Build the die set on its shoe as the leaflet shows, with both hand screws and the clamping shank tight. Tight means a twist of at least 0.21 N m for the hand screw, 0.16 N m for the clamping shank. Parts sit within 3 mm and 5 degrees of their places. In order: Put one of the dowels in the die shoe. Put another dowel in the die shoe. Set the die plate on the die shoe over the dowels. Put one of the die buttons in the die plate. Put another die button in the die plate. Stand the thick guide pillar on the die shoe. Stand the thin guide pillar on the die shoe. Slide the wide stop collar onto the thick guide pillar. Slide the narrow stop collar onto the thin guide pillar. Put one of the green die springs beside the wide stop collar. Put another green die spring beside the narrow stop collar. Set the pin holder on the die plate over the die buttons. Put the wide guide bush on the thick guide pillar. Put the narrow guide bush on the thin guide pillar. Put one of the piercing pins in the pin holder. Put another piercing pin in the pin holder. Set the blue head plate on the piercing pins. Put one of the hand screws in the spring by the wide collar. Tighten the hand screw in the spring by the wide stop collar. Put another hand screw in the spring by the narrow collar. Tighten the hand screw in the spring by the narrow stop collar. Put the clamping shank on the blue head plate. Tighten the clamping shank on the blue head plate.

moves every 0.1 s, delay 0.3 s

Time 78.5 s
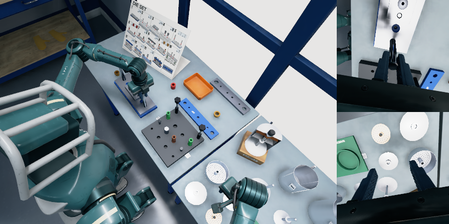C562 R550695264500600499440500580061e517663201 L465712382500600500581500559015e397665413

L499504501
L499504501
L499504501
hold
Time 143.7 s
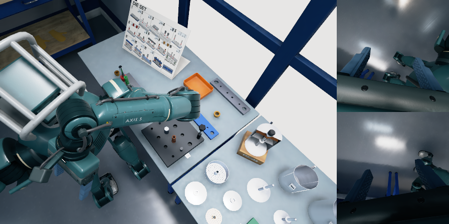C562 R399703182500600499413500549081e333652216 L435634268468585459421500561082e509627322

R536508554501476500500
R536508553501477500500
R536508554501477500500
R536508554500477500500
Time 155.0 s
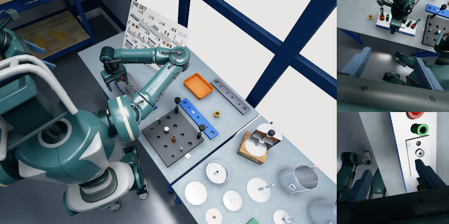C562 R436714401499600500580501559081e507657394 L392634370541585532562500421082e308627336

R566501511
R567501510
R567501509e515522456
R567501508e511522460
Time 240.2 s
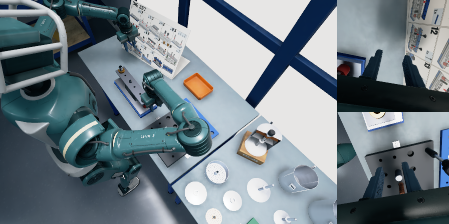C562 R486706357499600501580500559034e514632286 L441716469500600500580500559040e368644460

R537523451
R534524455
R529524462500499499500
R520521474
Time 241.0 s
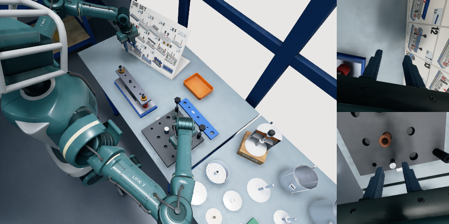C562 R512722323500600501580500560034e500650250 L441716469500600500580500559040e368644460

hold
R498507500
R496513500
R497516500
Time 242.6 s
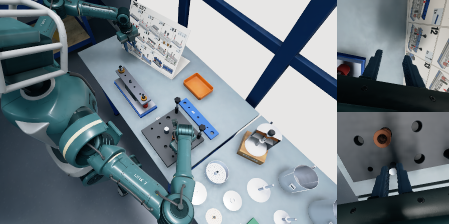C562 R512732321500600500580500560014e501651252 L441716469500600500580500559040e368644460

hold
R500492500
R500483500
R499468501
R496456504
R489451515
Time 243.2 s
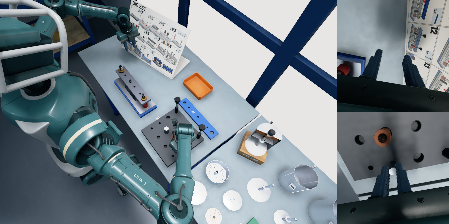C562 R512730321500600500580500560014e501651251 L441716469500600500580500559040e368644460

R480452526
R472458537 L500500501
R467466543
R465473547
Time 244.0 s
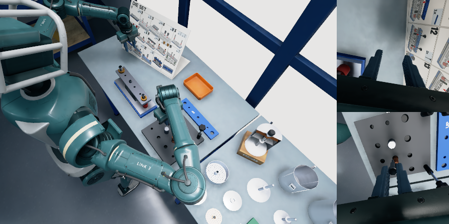C562 R495697344501600500580499560014e510639268 L441716469500600500580500559040e368644460

R462491552e496480568
R461495553e490487569
R461498553e485491567
R462503553e480496563
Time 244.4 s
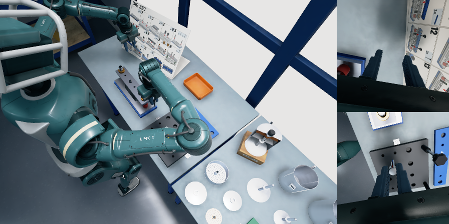C562 R479692366501600499580500560014e514628297 L441716469500600500580500559040e368644460

R462508552e476501561
R467517545501500501500e477508552
R474524537
R486524522
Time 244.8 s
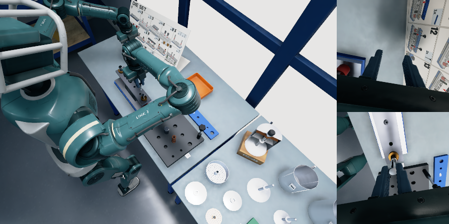C562 R462692388501600499580500560014e508623326 L441716469500600500580500559040e368644460

R495519510
R500511503
hold
hold
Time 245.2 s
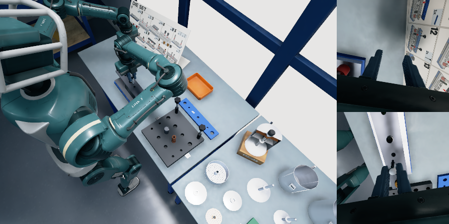C562 R452701401500600499580500560014e499628345 L441716469500600500580500559040e368644460

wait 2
R501502500
R500504501
R500505501
R500505500
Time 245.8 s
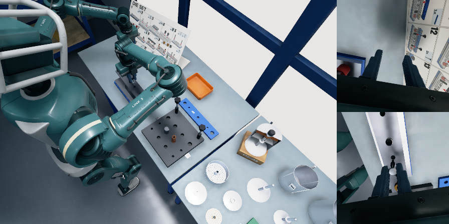C562 R453702401500600500580500560014e499629345 L441716469500600500580500559040e368644460

R500505500
R500504500
R500504500
R500504500
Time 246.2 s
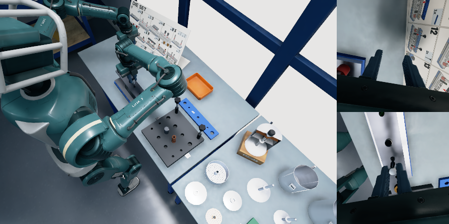C562 R453704401500600500580500560014e499630346 L441716469500600500580500559040e368644460

R500505500
R500504500
R500504500
R500504500
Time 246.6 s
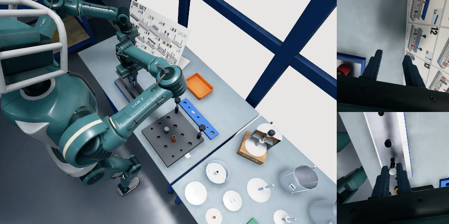C562 R453706401500600500580500560014e499631346 L441716469500600500580500559040e368644460

R500504500
R500504500
R500505500
R500505500
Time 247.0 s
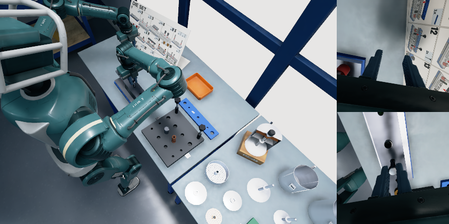C562 R453708401500600500580500560014e499632346 L441716469500600500580500559040e368644460

R500505500
R500505500
R500505500
R500505500
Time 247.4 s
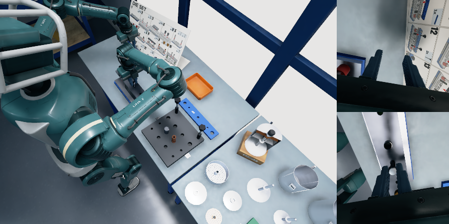C562 R453710401500600500580500560014e499633347 L441716469500600500580500559040e368644460

R500505501
R501505501
R501505500
R500506500
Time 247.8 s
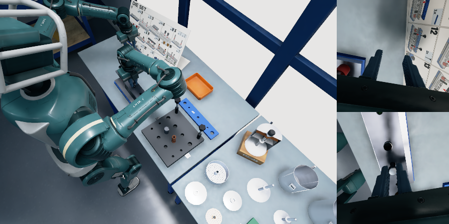C562 R453712401500600500580500560014e499634347 L441716469500600500580500559040e368644460

R500506500
R500505501
R501505501
R500505500
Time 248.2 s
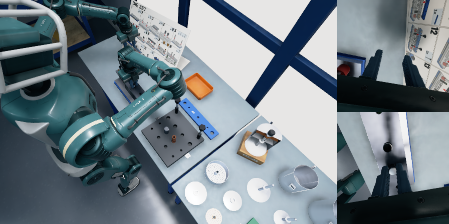C562 R453714401500600500580500560014e499636347 L441716469500600500580500559040e368644460

R500505500
R500504500
hold
hold
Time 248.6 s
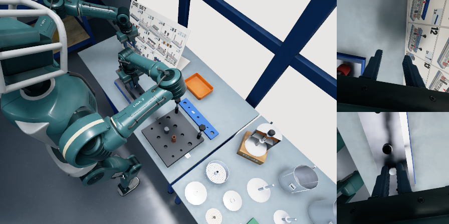C562 R453716401500600500580500560014e499637348 L441716469500600500580500559040e368644460

R500500500
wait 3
R500500500500500500515
hold
hold
R500500500
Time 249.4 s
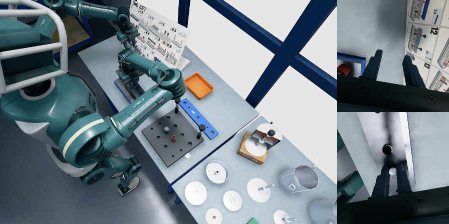C562 R453717401500600500580500560014e499637348 L441716469500600500580500559040e368644460

hold
hold
R500494500
R501487500500501500540
R507476498500507500540
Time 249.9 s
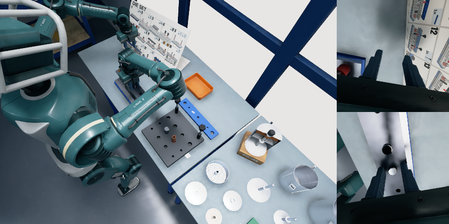C562 R453717401500600500580500560029e499637348 L441716469500600500580500559040e368644460

R514468495500514500540
R523467491500525500540
R531473488500535500534
R534479486500541500500
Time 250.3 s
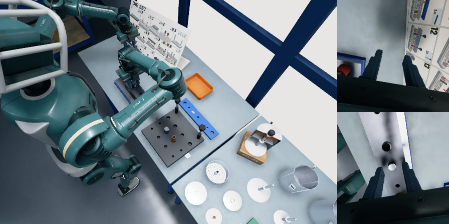C562 R455709401500600500584500554044e501632344 L441716469500600500580500559040e368644460

R535484486500542500500e510486471
R536488486500542501500e509488471
R538491485499542501500
R540494485499542500500
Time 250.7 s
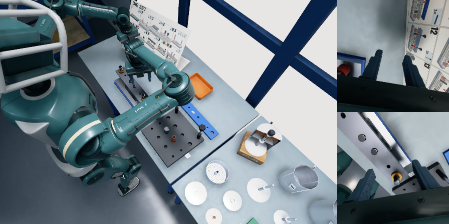C562 R466699396500600500599500513075e505627335 L441716469500600500580500559040e368644460

R542496485500542500500
R543499484500542500500
R544502483500542500500
R543506483499541500500e504500477
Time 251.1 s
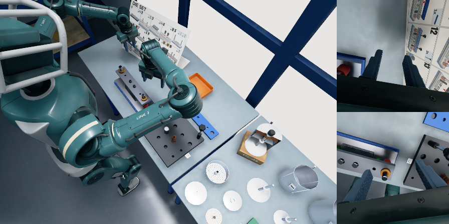C562 R482695390500600500588500452082e509623322 L441716469500600500580500559040e368644460

R543509484499541500500
R542511484500542500500
R541514484500542500500
R539518485500542500500
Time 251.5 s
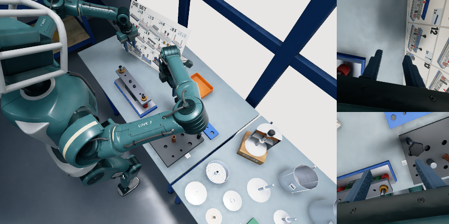C562 R500696383499600500543500410082e512624311 L441716469500600500580500559040e368644460

R536521487500542500500
R535525487500542500500
R534529487500540500500e505518494
R531536488500535500500e506523499
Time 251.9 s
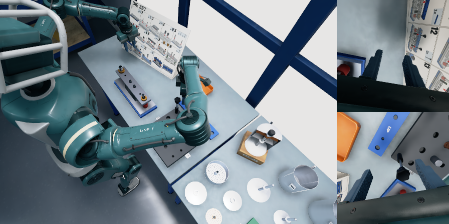C562 R520703376499600500474500403082e514628303 L441716469500600500580500559040e368644460

R526540491500529500500
R516533495500517500500
R506522498500507499500
R501510500
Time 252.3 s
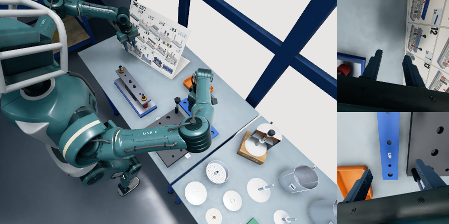C562 R532715371499600500430500428082e516634302 L441716469500600500580500559040e368644460

hold
hold
hold
hold
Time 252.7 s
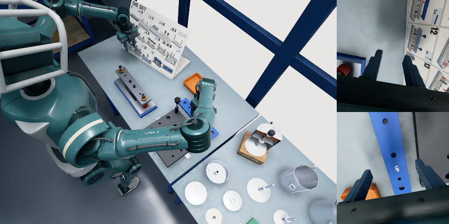C562 R537725369500600500419500441082e517639303 L441716469500600500580500559040e368644460

R500506499
R500513497
R501521496
R501525496500499500500e502519499
R500527497
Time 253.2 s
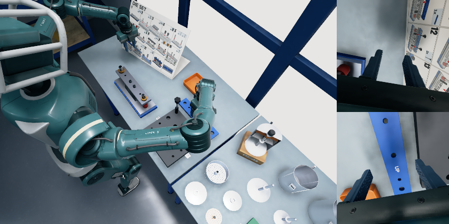C562 R536727369500600500420500441082e517640303 L441716469500600500580500559040e368644460

R500526498
R500519500
R500513501
R501507501
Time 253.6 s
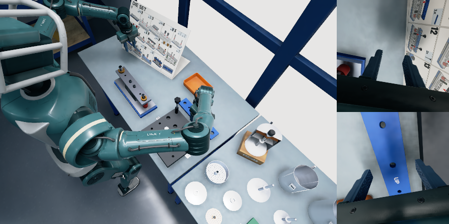C562 R537737367500600500420500440082e517646304 L441716469500600500580500559040e368644460

R500504500
hold
hold
R500500500500500500460
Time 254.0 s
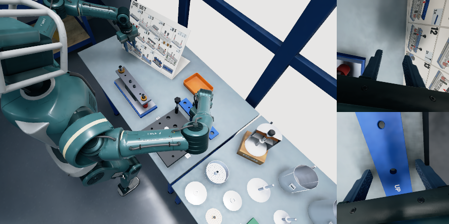C562 R537742368500600500420500440082e517650305 L441716469500600500580500559040e368644460

R500500500500500500460
R500500500500500500460
R500500500500500500460
R500500500500500500460
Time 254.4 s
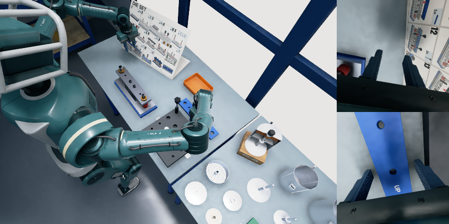C562 R537743368500600500420500440070e517650305 L441716469500600500580500559040e368644460

R500500500500500500490
R500500500500500500490
R500500500500500500490
hold
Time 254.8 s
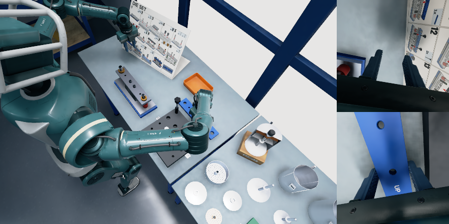C562 R537743368500600500420500440056e517650305 L441716469500600500580500559040e368644460

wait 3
R500493500
R500483500
R500464501
R499446503501499500500
R497433504501498500500
R496433504501496499500
R493435507501493499500
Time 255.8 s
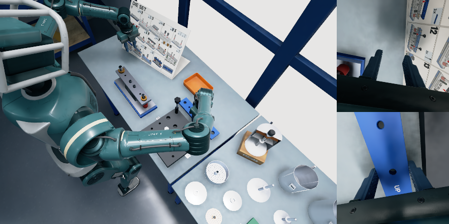C562 R537735367500600500420500440056e517645302 L441716469500600500580500559040e368644460

R490439507500491500500e495474498
R486440511500487500500e494474501
R482442513501482499500e494476504
R477449516501477499500
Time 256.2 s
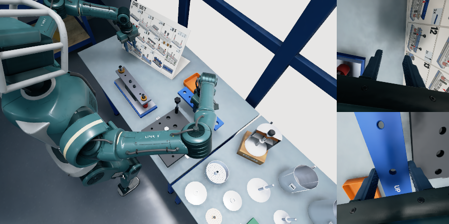C562 R535712369500600500424500435056e516637299 L441716469500600500580500559040e368644460

R474457518500473500500
R474467519500472500500
R474475519501472500500
R473481518500472500500
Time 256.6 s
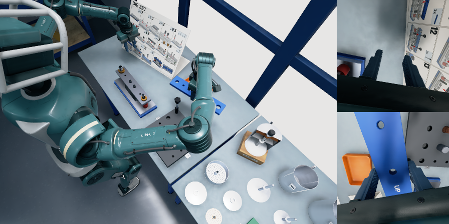C562 R528691374500600500444500417056e514627300 L441716469500600500580500559040e368644460

R472485518500472499500
R471490520501472499500
R471494521500472500500
R470497521500472500500e495498523
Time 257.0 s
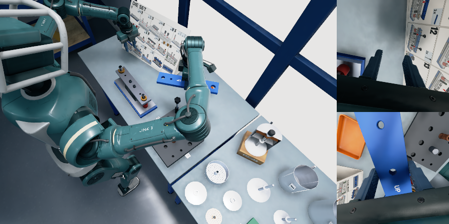C562 R515681383500600499489499401056e512623309 L441716469500600500580500559040e368644460

R470499521500472500500e494498523
R469501521500471500500e493499524
R469503521500472500500e493502525
R469505521501472500500e493504525
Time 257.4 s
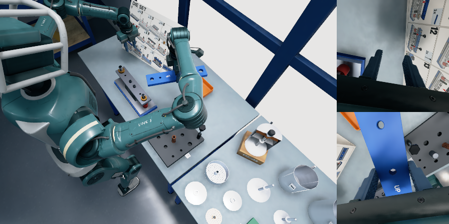C562 R505680391500600500527500404056e511623316 L441716469500600500580500559040e368644460

R470506520501472500500e492505525
R470507520500472500500e490506526
R471507520500473500500e489506526
R471508520500472500500e489507525
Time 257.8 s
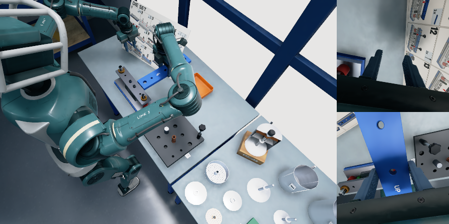C562 R490684401500600500570500428056e507625330 L441716469500600500580500559040e368644460

R472508519501472500500e488507524
R473509518501472500500e487508524
R475507517500472499500e487509522
R476507516500472500500e486508522
